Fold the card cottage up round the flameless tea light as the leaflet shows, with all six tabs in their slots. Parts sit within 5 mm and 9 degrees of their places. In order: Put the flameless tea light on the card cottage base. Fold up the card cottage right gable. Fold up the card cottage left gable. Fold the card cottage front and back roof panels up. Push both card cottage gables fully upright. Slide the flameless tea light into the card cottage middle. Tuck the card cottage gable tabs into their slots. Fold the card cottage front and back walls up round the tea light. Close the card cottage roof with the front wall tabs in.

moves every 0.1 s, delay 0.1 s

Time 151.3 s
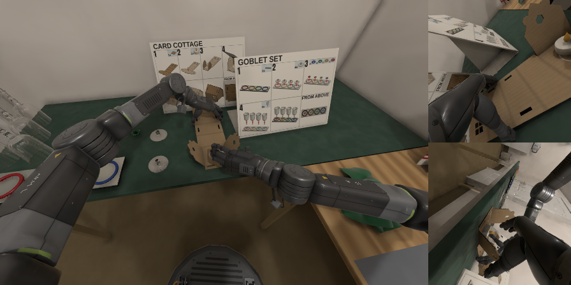C550 R511602324484535592401500483096t515488623i521604625m504606625r488607621l472605602e616578261 L488613374502599511402504482096t515518620i521390622m505391624r488391621l472398604e423566301 E503540

R517498506
R519498508
R518500509
R515502509
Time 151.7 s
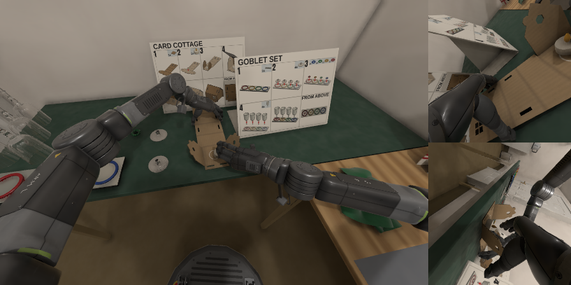C550 R517602326484535592401500483096t515488623i521604625m504606625r488607621l472605602e619574258 L488613374502599511402504482096t515518620i521390622m505391624r488391621l472398604e423566301 E503540

R511507509
R508511509
R505515506
R502514503
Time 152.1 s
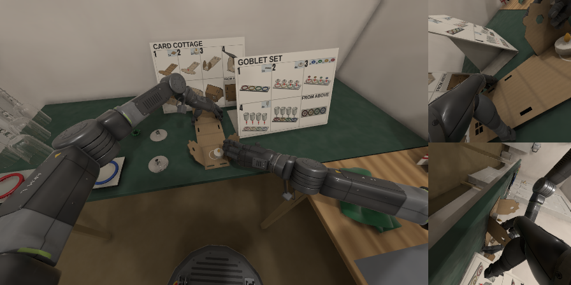C550 R522605330484535592401500483096t515488623i521604625m504606625r488607621l472605602e621574255 L488613374502599511402504482096t515518620i521390622m505391624r488391621l472398604e423566301 E503540

R499512501
R497508499
R496505499
R496502499
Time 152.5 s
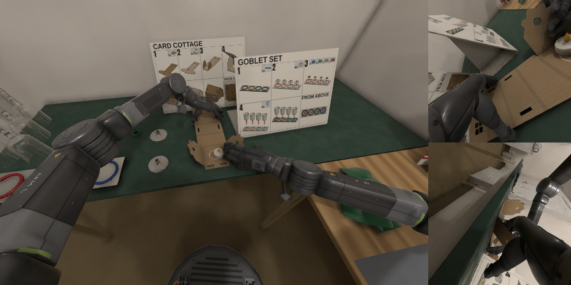C550 R522610331484535592401499483096t515488623i521604625m504606625r488607621l472605602e620577255 L488613374502599511402504482096t515518620i521390622m505391624r488391621l472398604e423566301 E503540

R494500500
R492500499
R491500499
R492500499
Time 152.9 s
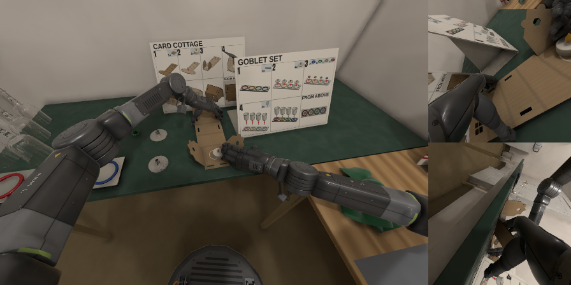C550 R520611331484535592401500483096t515488623i521604625m504606625r488607621l472605602e619579256 L488613374502599511402504482096t515518620i521390622m505391624r488391621l472398604e423566301 E503540

R494499499
R496499499
hold
hold
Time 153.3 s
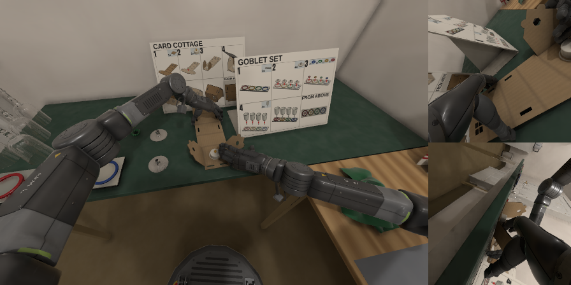C550 R518611331484535592401500483096t515488623i521604625m504606625r488607621l472605602e617580257 L488613374502599511402504482096t515518620i521390622m505391624r488391621l472398604e423566301 E503540

hold
R499499499
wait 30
Lt499495501m499503501
hold
hold
hold
hold
hold
hold
hold
hold
hold
hold
hold
hold
Lt497495501m501503500r500503501
hold
hold
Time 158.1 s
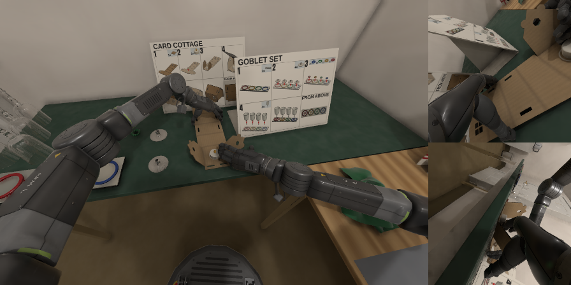C550 R518611331484535592401500483096t515488623i521604625m504606625r488607621l472605602e617580257 L488613374502599511402504482096t515518620i521390622m504391624r488391621l472398604e423566301 E503540

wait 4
Lt499495502r500504501
hold
hold
hold
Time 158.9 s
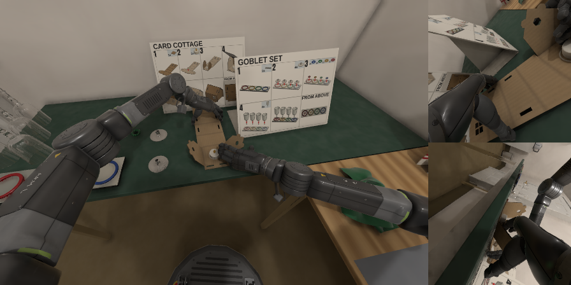C550 R518611331484535592401500483096t515488623i521604625m504606625r488607621l472605602e617580257 L488613374502599511402504482096t514518620i521390622m505391624r488391621l472398604e423566301 E503540

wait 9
Lt500495501i499506502m499502501r500503501
hold
hold
hold
hold
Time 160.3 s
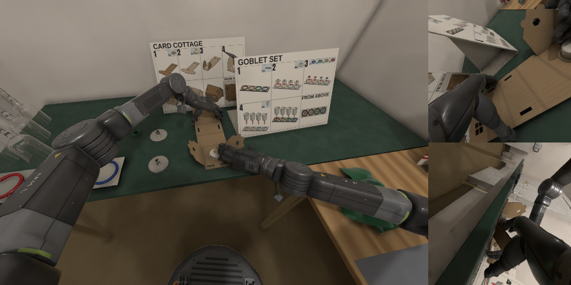C550 R518611331484535592401500483096t515488623i521604625m504606625r488607621l472605602e617580257 L488613374502599511402504482096t515518620i521390622m504391624r487391621l472398604e423566301 E503540

hold
hold
Lt498495501r500504501
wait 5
Lt497495501i501506502m501503500r501503501
hold
hold
hold
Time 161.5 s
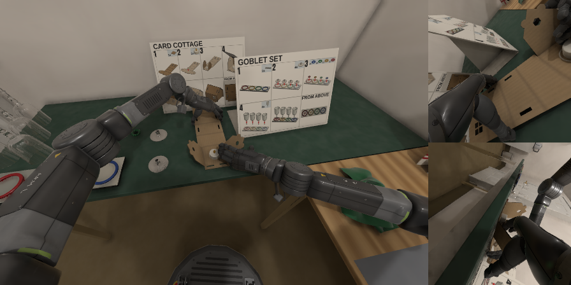C550 R518611331484535592401500483096t515488623i521604625m504606625r488607621l472605602e617580257 L488613374502599511402504482096t514518619i521390622m504391624r488391621l472398604e423566301 E503540

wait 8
Lt499495502i499506503r500504501
hold
hold
hold
hold
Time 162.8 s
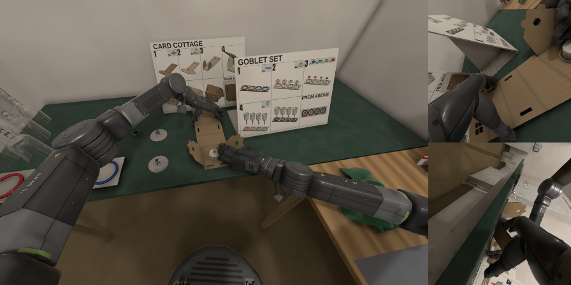C550 R518611331484535592401500483096t515488623i521604625m504606625r488607621l472605602e617580257 L488613374502599511402504482096t514518620i521389622m504391624r488391621l472398604e423566301 E503540

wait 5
Lt500495501m499502501r500503501
hold
hold
hold
hold
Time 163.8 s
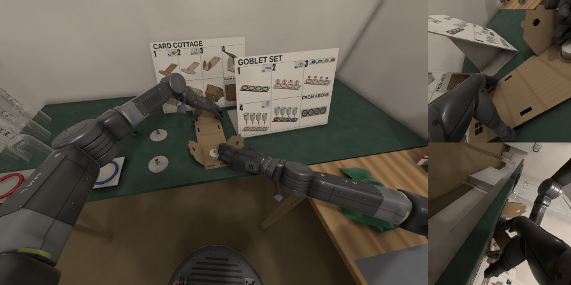C550 R518611331484535592401500483096t515488623i521604625m504606625r488607621l472605602e617580257 L488613374502599511402504482096t515518620i521389622m504391624r487391621l472398604e423566301 E503540

hold
hold
hold
hold
Lt498495501m501503500
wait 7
R502500499 L500499499502500500500
R503501498 L500498498503500501500
R504502498 L500497498504500501500t497495501i501506502r500504501
R503503498 L500495498504500501500
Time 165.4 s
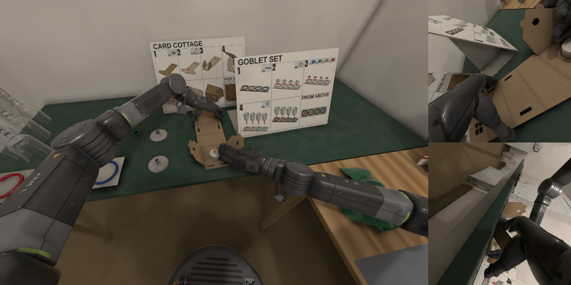C550 R519612331484535592401500483096t515488623i521604625m504606625r488607621l472605602e618580256 L488613374502599513402504482096t515518620i521389622m504391624r487391621l472398604e421566301 E503540

R502504499 L500494498504500501500
R501504500 L500493497505500501500
R500503500 L500491497506500501500
R500503499i501502499 L499490497507500501500
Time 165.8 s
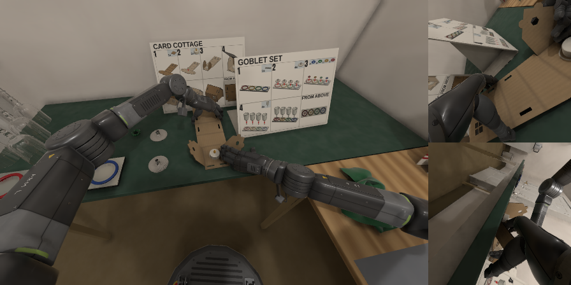C550 R519613331484535592401499483096t515488623i520604625m504606625r488607621l472605602e618581255 L489611373500598519402504482096t514518620i521390622m504391624r487391621l472398604e418566300 E503540

L500488496509500501500
L500487495510500502500
Ri503503499 L501485494512500502500
R500501500i503504499 L502484492514501502500e483491495
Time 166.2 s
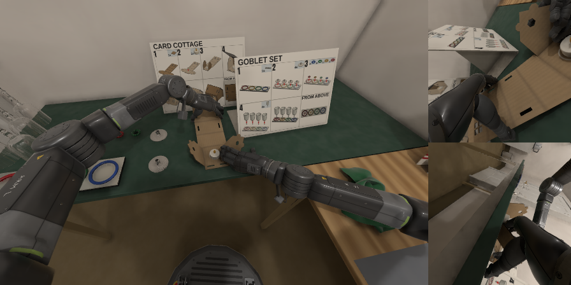C550 R519614331484535592401499483096t515488623i519604625m504606625r488607621l472605602e618582255 L489608373498596529402504482096t514518620i522390622m504391624r487391621l472398604e414565299 E503540

Ri504504499 L501483490515501503500
L501483489515500503500
R499501499 L501483488515500503500
Ri504502499 L501483488514500502500t499495501i499506502r500503501
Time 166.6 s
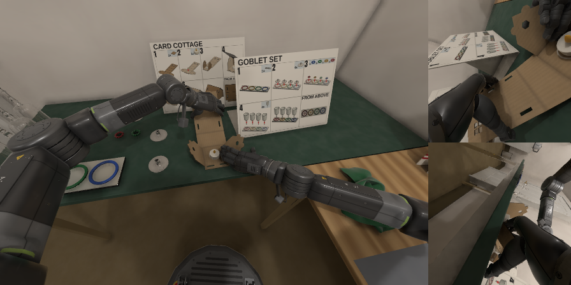C550 R520614331484535592401499483096t515488623i520606624m504606625r488607621l472605602e618582255 L489602371495588547401503483096t514518620i522390622m504391624r487391621l472398604e407562297 E503540

L501484487514501502500
Ri505502499 L501486488513500502500
L500489489512500503500
L501491491510500502500
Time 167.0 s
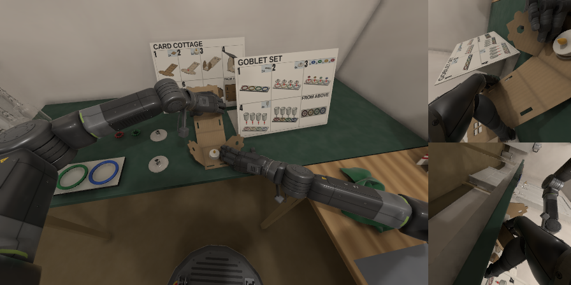C550 R519614331483535592401499483096t515488623i520605624m504606625r488607621l472605602e618582255 L489595367493577563401504484096t515517619i521390622m504391624r487391621l472398604e402561295 E503540

Ri505504499 L501493493507500501500
L501495496504500501500
L501496498
hold
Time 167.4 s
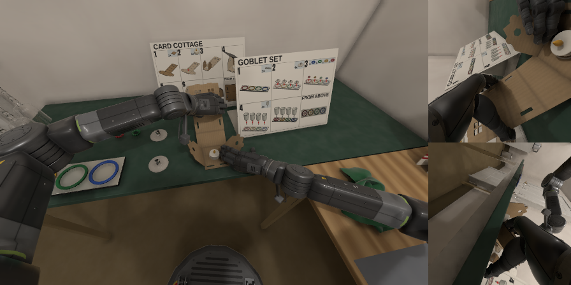C550 R519614331483535592401499483096t515488623i521606624m504606625r488607621l472605602e618582255 L490593365491570571401503484096t515518619i521390622m505391624r487391621l472398604e401562294 E503540

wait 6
Ri505502499
hold
hold
hold
hold
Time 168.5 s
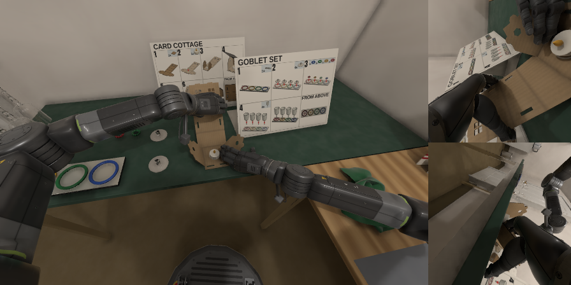C550 R519614331483535592401498483096t515488623i521605624m504606625r488607621l472605602e618582255 L490593365491570571401503484096t515518619i521390622m504391624r488391620l472398604e401562294 E503540

Lt497495501m499502500r501504501
Ri505504498
hold
hold
Ri505505498
hold
hold
hold
hold
Ri505505497
Lm500502501r499503501
Ri506506497
hold
Ri506507496
hold
hold
hold
Ri505507496
hold
hold
Ri505507496
hold
hold
hold
hold
Ri505507496
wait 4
L499498499501500500500
L500496496503500500500
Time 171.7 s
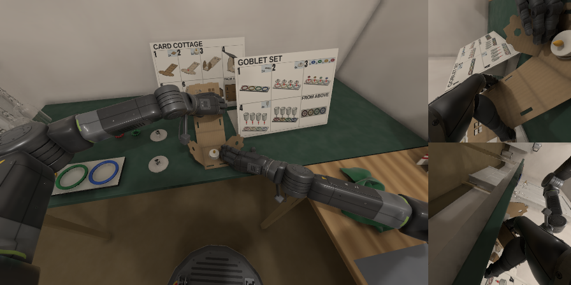C550 R520614331484534592401499483096t515488623i521608623m504606625r488607621l472605602e618582255 L490592365491569571401502485096t515518619i521390622m504391624r487391620l472398604e401562294 E503540

L501495493507500501500
L502493489511500502500
L502492486515500503500
L503490484517500503500e496511496
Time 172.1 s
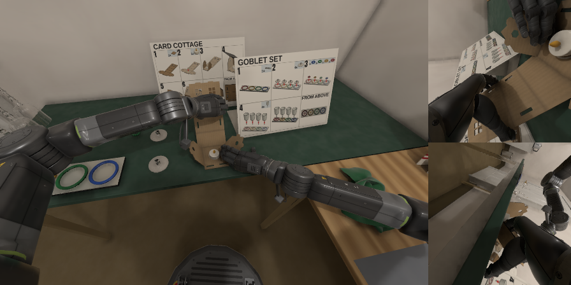C550 R520614331484535592401499483096t515487623i521608623m504606625r488607621l472605602e618582255 L491591362489561578401502485096t515518619i521390622m504391624r487391621l472398604e400563293 E503540

Ri505506497 L503490483518500503500e497512496
Ri505506497 L504491483518500503500e499514496
L504492483518500503500e500516496
L504493482518500503500e501518496
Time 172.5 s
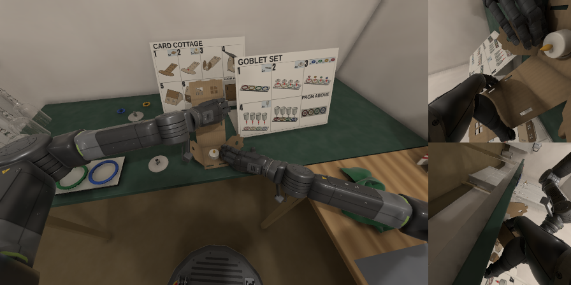C550 R520613331484535592401499483096t515487623i521608623m504606625r488607621l472605602e618582255 L492586356487541590401501485096t514518619i521390622m504391624r487391621l472398604e398568291 E503540

L503494482518500503500e502519495
L503495483517500503500e502517495
Ri505505497 L503496485514500502500
L502498488510500501500
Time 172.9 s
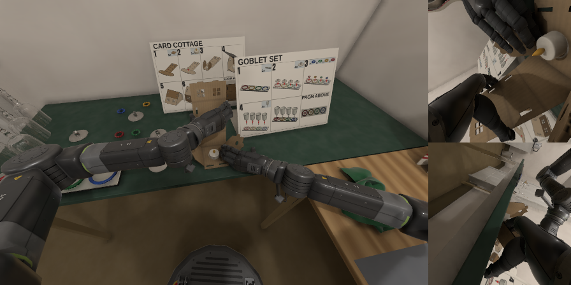C550 R520613331484535592401499483096t515487623i521608623m504606625r488607621l472605602e618582255 L493584350486519597401500486096t514518619i521390622m504391624r487391621l472398604e399574289 E503540

L501499492507499501500
Lt500495502m501502500
L500499498502500500500
hold
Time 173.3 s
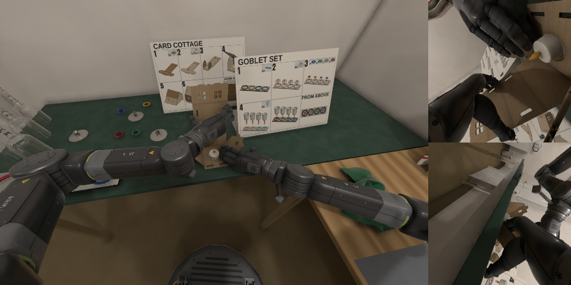C550 R520613331484535592401499483096t515487623i521608623m504606625r488607621l472605602e618582255 L494583348486510598401500486096t514518620i521390622m505391624r487391621l472398604e399578288 E503540

hold
Ri504505497
hold
hold
hold
hold
hold
Lm499502500
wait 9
Ri504505497
hold
hold
hold
hold
hold
hold
Lt498495501i500505502r500503501
Lt500498501i500502501m500501500r500501500
Lt500501500i500500499m500499500r500499500
Lt500501499i500499499m500499499r500499499l500499499
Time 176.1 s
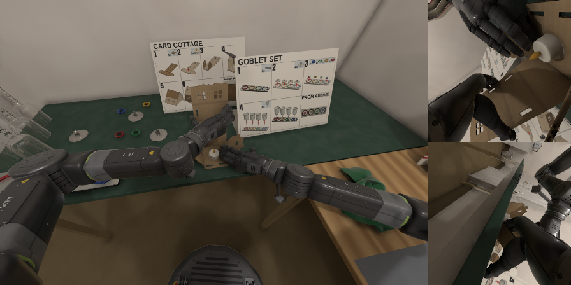C550 R519614331484535592401499483096t515487623i521608623m504606625r488607621l472605602e618582255 L494583348486510598401500486096t515519620i521389622m505390624r488390620l472398604e399578288 E503540

Lt500501499i500498499m500498499r500498499l500498498
Lt500502498i500497498m500497498r500498498l500497498
Lt499503498i500496497m500496497r500496498l500495497
L499500499t502509495i500490493m500490493r500493495l500489493
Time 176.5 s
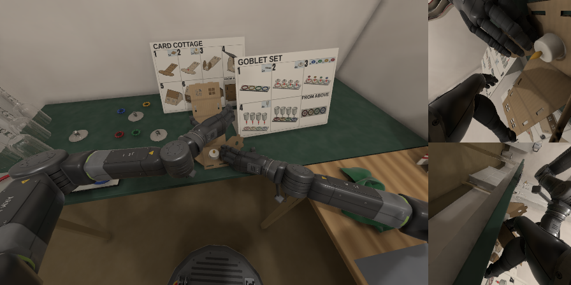C550 R519614331484535592401499483096t515487623i521608623m504606625r488607621l472605602e618582255 L494583348486510598401501486096t515521618i521387620m505388622r488388619l472396602e399578288 E503540

Lt498507496m500490493r500492495l499488491
Lr500492495l499491493
Lt500501498r500494496l500495496
Ll500496496
